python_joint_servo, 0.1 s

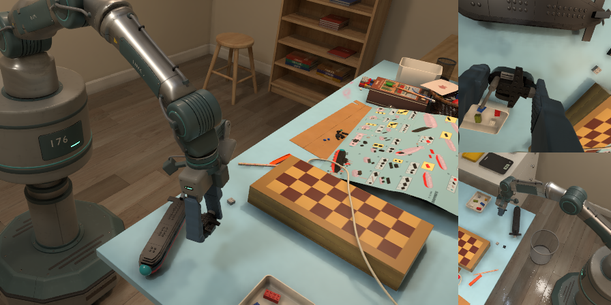R joints 6 59 55 11 59 -22, 792 -33 101, 14 15 -98, -21 97 12, 64. Torso joints 102. Camera 1179 -550 697, -48 68 -56, 78 62 9
arm.servo_j([0.097, 1.030, 0.957, 0.190, 1.034, -0.383])
arm.gripper.move(0.064)
torso.move(0.102)

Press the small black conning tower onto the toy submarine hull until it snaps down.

arm.servo_j([0.129, 0.930, 1.148, 0.212, 0.982, -0.569])
arm.gripper.move(0.062)
